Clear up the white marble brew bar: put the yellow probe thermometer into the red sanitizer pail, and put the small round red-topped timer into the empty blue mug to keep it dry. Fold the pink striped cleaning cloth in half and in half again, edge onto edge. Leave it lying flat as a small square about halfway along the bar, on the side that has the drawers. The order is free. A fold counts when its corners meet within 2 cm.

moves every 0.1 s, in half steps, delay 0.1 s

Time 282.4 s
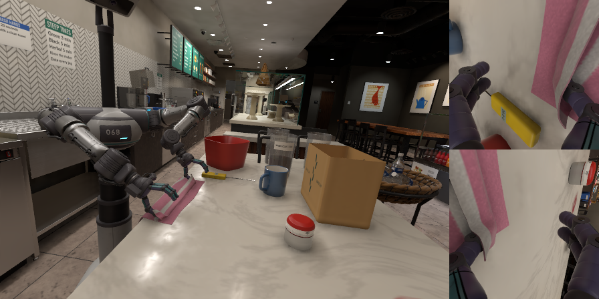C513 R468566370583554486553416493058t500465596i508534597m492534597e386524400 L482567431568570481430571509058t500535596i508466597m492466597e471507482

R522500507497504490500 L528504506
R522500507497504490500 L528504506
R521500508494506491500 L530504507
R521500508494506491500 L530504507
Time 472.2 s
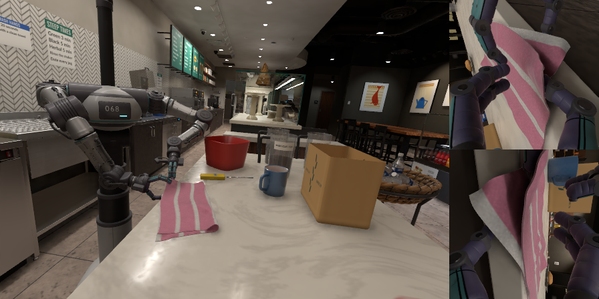C513 R456574412596524513524403503049t500470596i508530597m492530597e387516402 L458569423516550415491587549021t500516596i508484596m492484596e475523504

R500496500 L499504502t500496500i500504500m500505500
L499504502t500495500i500504500m500505500
L500504503t500495500i500504500m500505500
R500498500 L500504503t500495500i500504500m500505500
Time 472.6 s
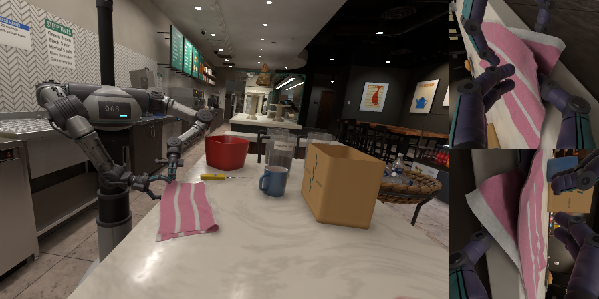C513 R456574412596524513524403503049t500470596i508530597m492530597e387515402 L458570424516550415491587549012t500511596i508488596m492489597e475523504

L500504503t500495500i500504500m500505500
Lt500495500i500504500m500505500
R499498502 L499502502t500495500i500504500m500505500
L497500500t500495500i500504500m500505500
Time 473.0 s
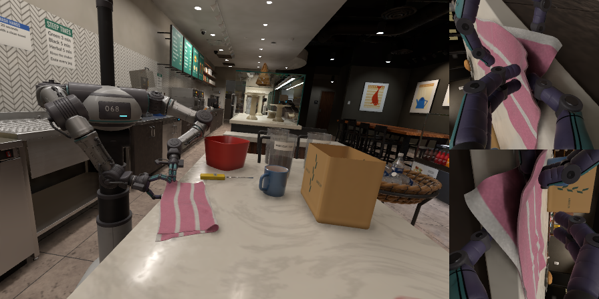C513 R456574412596524513524403503049t500470596i508530597m492530597e387515402 L458571424516550415491587549001t500506596i508493597m492494597e475523504

R498496499 L497494498500498500500t500495500i500505500m500505500
R498494499t500501500i500499500m500499500 L495486496497498500500t500495500i500505500m500506500
R498490499 L494480495497496500500t500494499i500505500m500507499
R500488500m500498500 L492476494496494499500i500506500
